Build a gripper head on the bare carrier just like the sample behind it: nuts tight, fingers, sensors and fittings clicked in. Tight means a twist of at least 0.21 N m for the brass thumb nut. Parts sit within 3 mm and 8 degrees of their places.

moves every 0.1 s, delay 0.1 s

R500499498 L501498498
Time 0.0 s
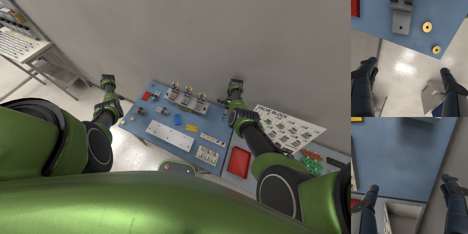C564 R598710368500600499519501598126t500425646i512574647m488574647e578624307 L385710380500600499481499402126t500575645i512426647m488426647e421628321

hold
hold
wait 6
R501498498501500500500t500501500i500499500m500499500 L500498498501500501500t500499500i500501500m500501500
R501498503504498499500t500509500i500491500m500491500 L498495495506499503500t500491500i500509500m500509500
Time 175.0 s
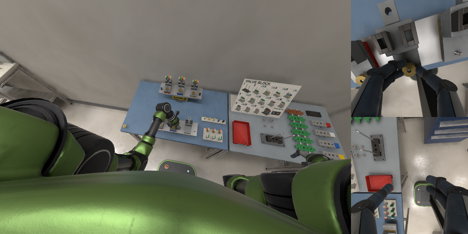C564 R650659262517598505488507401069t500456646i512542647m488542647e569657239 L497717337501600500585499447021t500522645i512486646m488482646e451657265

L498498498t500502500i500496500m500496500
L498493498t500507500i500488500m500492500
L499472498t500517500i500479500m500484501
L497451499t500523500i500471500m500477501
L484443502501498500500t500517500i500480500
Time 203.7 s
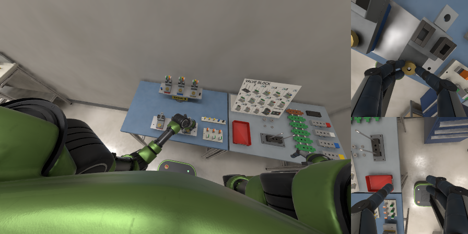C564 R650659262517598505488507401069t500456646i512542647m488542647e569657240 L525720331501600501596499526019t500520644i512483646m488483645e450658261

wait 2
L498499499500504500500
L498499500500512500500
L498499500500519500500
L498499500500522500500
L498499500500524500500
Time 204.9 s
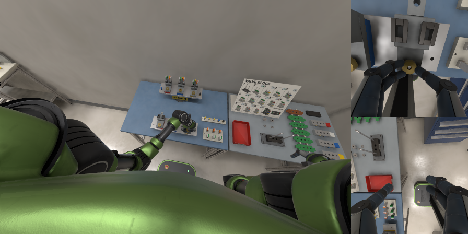C564 R650659263517598505488507401069t500456646i512542647m488542647e569657240 L525720331501600500598499478018t500519644i512481646m488487645e454657267

L500499503500524500500i500520492
L501499504500524500500
L501498504500520499500
L501498504500513499500
hold
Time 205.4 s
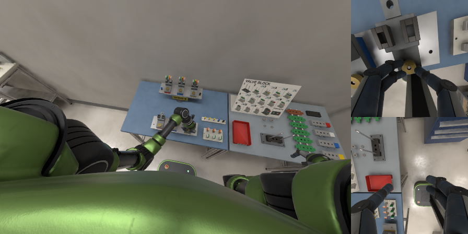C564 R651659263517598505488507401069t500456646i512542647m488542647e570657240 L526720332501600500586499449018t500519644i512480646m488487645e458657271

hold
hold
R487503509496487496500t500504500i500496500m500496500 Lt500484494i500516494m500507497
R475506519491473492500t500512500i500488500m500488500 L500497502501501500500t500495498i500506498m500503499
R465509526487464486500i500488500m500488500 L500497503t500501500i500499500m500499500
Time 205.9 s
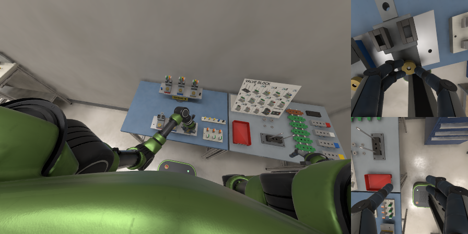C564 R649660264519598504496505400066t500458646i512541647m488541647e569657240 L526720332501600500585499447018t500519644i512481646m488486645e458656272

R461510528486462483500t500512500i500488500m500488500 L500496503t500502500i500498500m500498500
R461510527486462481500t500513500i500488500m500488500 Lt500503500i500497500m500497500
R463510527486462482500t500512500i500488500m500488500 L500492501t500503500i500495500m500497500
R465510525486461483500t500507498i500495499m500495499 L500472499t500508500i500493500m500489500
R466510523487460484500t500503500i500497500m500497500 L497449497t500508501i500494500m500488500
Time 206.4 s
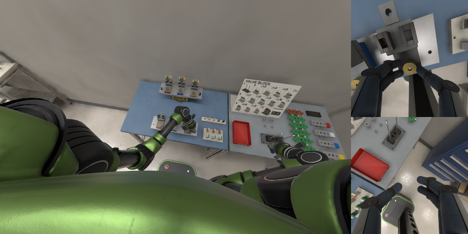C564 R634664276543590500548478415028t500477646i512522647m488522647e552657237 L526718332501600500584500446028t500523644i512476646m488481646e459656272

R467511523487459485500t500505498i500496499m500496499 L484434496501496500500t500505501m500491501
R469511525488459486500t500512496i500491497m500491497 L468434496501491501500m500497501
R469511526488459486500t500502500i500499500m500498500 L448448496501484502500
R469510526489459487500t500504499i500496499m500496499 L433465494501479503500
R467510524489458487500t500494503i500503502m500503502 L424476492502475503500
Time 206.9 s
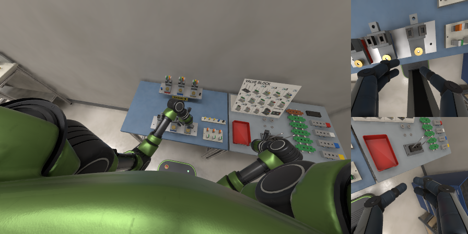C564 R621669288558580515578450463015t500485644i512517645m488516645e541655227 L514694331500600502590501457041t500530645i512471646m488471647e454657267

R467510522489458488500 L421480490503474503500
R465510519489457488500 L421481489503473503500
R465510517489458488500 L422482488503473503500
R466509517489458489500t500499500 L421482489504474503500
R468509519489458489500 L419482491504474503500
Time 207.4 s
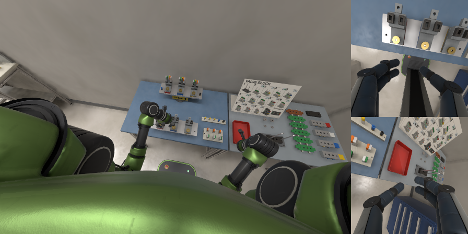C564 R606674298555573540571434523021t500480646i512519647m488518647e540653216 L480685327496600505600504494041t500530645i512471646m488471647e446657248

R470509521489457489500 L418482492504474503500
R470511523490457489500 L419483493504473503500
R471510523490457489500 L419483492505473503500
R470510523490458488500 L418482492505474503500
R470509523490458488500 L418480490505474503500
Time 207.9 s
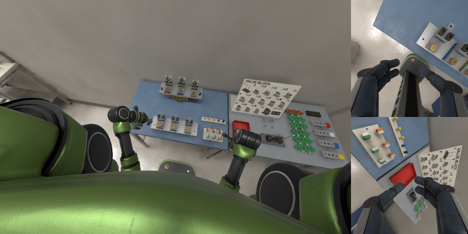C564 R592678308536573558529432568022t500480646i512519647m488519647e546653212 L445677324491599509594505533041t500530645i512471646m488471647e455654236

R469509524489458488500 L419480489505474502500
R469509524489458488500 L419481489505474502500
R468509524488458488500 L418484489505474502500
R468510525488458488500 L419483490506474502500
R468511527487458487500 L421481491506474501500
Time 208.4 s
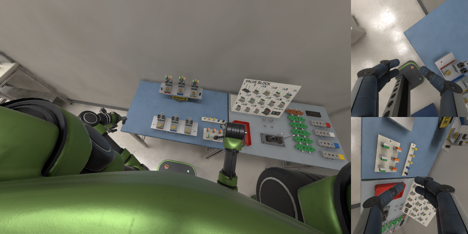C564 R578682319511579560469445578022t500480646i512519647m488519647e554655216 L410669320486598513575502566041t500530645i512471646m488471647e461656248

R466513529486459487500 L421479490506474501500
R465516533484460487500 L422480488506474500500
R470523540480462488500 L431483488506477501500
R478530546476465488500 L444487491505482501500
R489534547472469488500 L462491496503488501500
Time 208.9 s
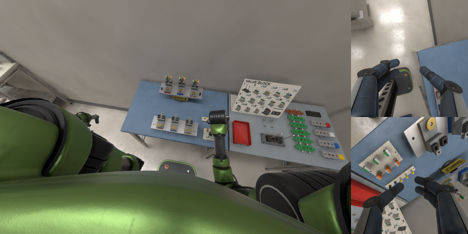C564 R564690333496592540419473553022t500480646i512519647m488519647e559657233 L378661315481597516546494589041t500530645i512471646m488471647e447658261

R498534544470471488500 L477494499502493500500
R504532539474470489500 L489496500501496500500
R507530535480466492500
R507531531489461495500 L500498497500499501500
R507532530495458498500
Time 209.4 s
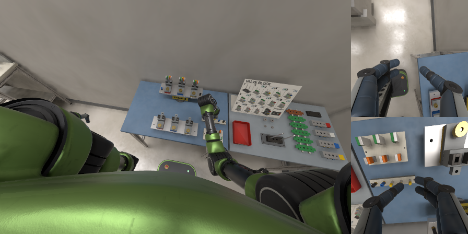C564 R564705350502600502401502513022t500480646i512519647m488519647e556654263 L370659314480597516538492592041t500530645i512471646m488471647e440657263

R507538531499456501500 L501499497
R507542532500457502500
R505544524501467502500
R503542515502479501500
R502533506
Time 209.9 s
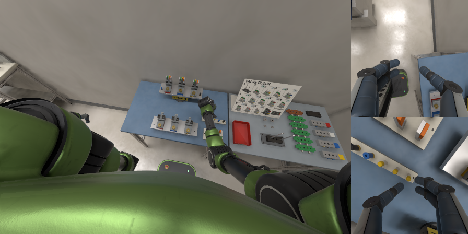C564 R566722364501600498410500455022t500480646i512519647m488519647e556652271 L370659314479596516538493592041t500530645i512471646m488471647e440657263

R501523501
R501513498
R501508498
R500505498
hold
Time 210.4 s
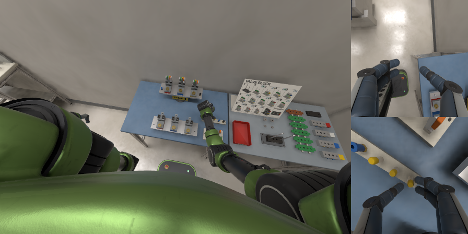C564 R566731365501600500413501451022t500480646i512519647m488519647e556651273 L370659314479596516538493592041t500530645i512471646m488471647e440657263

hold
hold
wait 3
R501499499
R502499499 L503499498
hold
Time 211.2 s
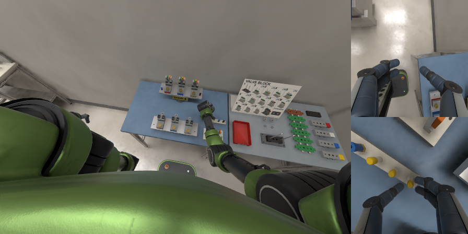C564 R566731364501600500413501451022t500480646i512519647m488519647e556651273 L370659314479596516538493592041t500530645i512471646m488471647e440657263

hold
hold
hold
R502499496500499500500t500505500i500496500m500495500
R504499494i500495500
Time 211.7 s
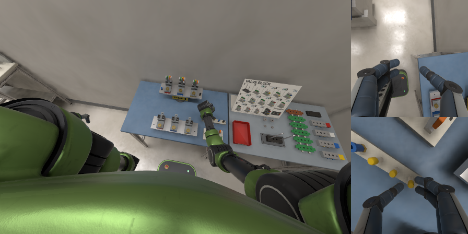C564 R566731364501600500413501451022t500480646i512519647m488519647e556651273 L370659314479596516538493592041t500530645i512471646m488471647e441657263

Rt500505500i500495500m500494500
Rt500506500i500495500m500494500
Rt500505500i500495500m500494500
Rt500506500i500495500m500494500
Rt500506500i500494500m500494500
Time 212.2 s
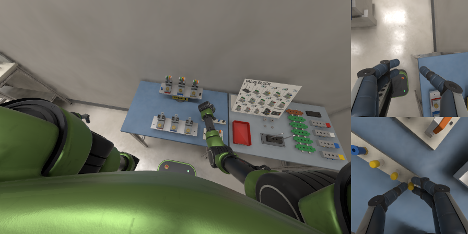C564 R567731363501600500413501450005t500488646i512511647m488510647e556652272 L370659314479596516538493592041t500530645i512471646m488471647e441657263

Rt500500499i500494500m500499500
Rt500504498i500497499m500496498
Rt500507497i500496498m500494497
Rt500506498i500499498m500496498
Ri500498498
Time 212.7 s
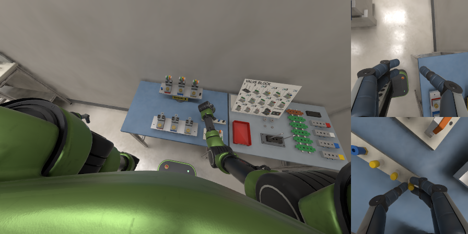C564 R567731363501600500413501450001t500490646i512509647m488508647e556652271 L370659314479596516538493592041t500530645i512471646m488471647e441657263

Rt500504498
hold
R501493499
R501483499
R493471502500499500500
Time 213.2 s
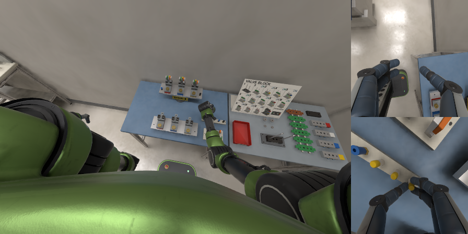C564 R567730363501600500413501450002t500490645i512510647m488508647e556652271 L370659314479596516538493592041t500530645i512471646m488471647e441657263

R477460507500496500500
R457460513500493500500
R441467518500490500500
R431476520499489500500
R427481520499488501500
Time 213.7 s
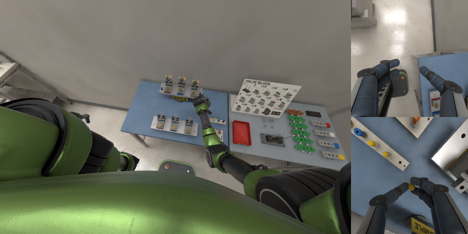C564 R552716368502600500418501443001t500490645i512510647m488508647e553651273 L370659314479596516538493592041t500530645i512471646m488471647e441657263

R426483519500488501500
R426483518500488501500
R425482513500488501500
R424481505500487501500
R423481495500487501500
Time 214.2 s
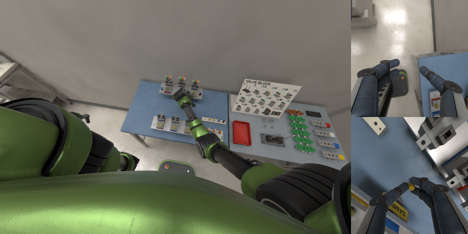C564 R520708376501600500430501429001t500490645i512510647m488508647e541645283 L370659314479596516538493592041t500530645i512471646m488471647e441657263

R422481485500488500500
R423483478500488500500
R425483475500488501500
R434489476500489501500
R446496482500491501500
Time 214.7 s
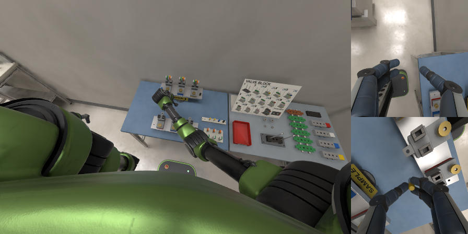C564 R486701369501600500444501417001t500490645i512510647m488508647e527640285 L370659314479596516538493592041t500530645i512471646m488471647e441657263

R464505488500494501500
R481509494
R494510497
R500508499
R502505499
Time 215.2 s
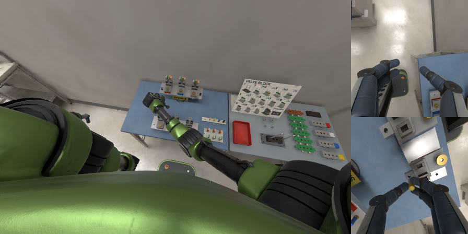C564 R474703366501600500450500413001t500490645i512510647m488508647e520636285 L371659314479596516538493592041t500530645i512471646m488471647e442657263

hold
R501500499
hold
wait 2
R504500499
R506500499500500501500
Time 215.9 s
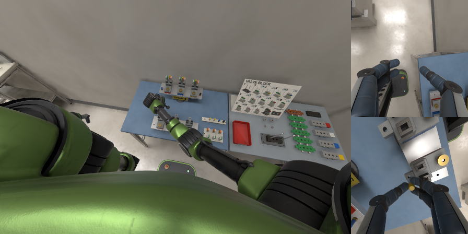C564 R474705366501600500450500414001t500490645i512510647m488508647e520636285 L371659314479596516538493592041t500530645i512471646m488471647e442657263

hold
R503500499
R502502499
R502505498
R502506499
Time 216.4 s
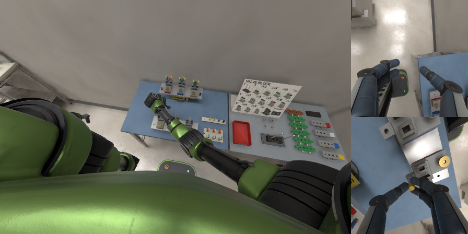C564 R475705366500600500450500413001t500490645i512510647m488508647e521637285 L371659314479596516538493592041t500530645i512471646m488471647e441657263

R502506499
R501499499i500496499
R501498498t500504499
Rm500496499
hold
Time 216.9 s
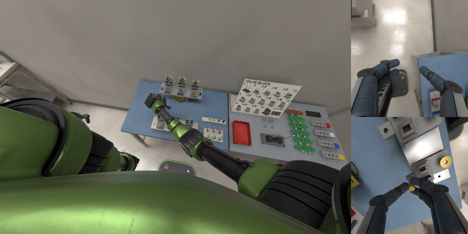C564 R475706366500600500450500414001t500491645i512510647m488508647e521637285 L371659314479596516538493592041t500530645i512471646m488471647e442657263

hold
hold
R502497499t500503499i500497499m500497499
R501495500
hold
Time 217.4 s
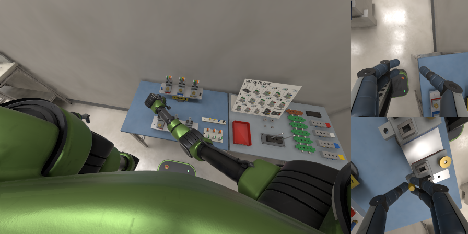C564 R475706366500600500450500414001t500491645i512510647m488508647e521637285 L371659314479596516538493592041t500530645i512471646m488471647e441657263

hold
hold
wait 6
R501499498499500500500
R500501498
R499502498499500500500
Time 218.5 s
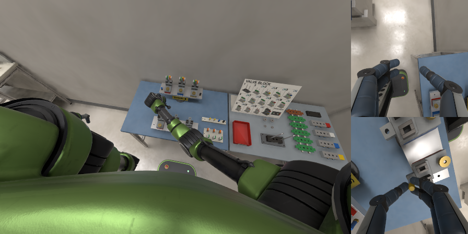C564 R475705366500600499450499414001t500491645i512510647m488508647e521637285 L371659314479596516538493592041t500530645i512471646m488471647e441657263

R500504498
R501505498
R502507498
R502507498
R501507499
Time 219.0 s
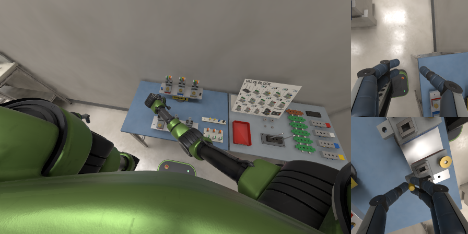C564 R475708366500600499450499414001t500491645i512510647m488508647e521636286 L371659314479596516538493592041t500530645i512471646m488471647e442657263

R501507498
R501506498
R501507497
R501498498t500505498m500496498
Ri500497499
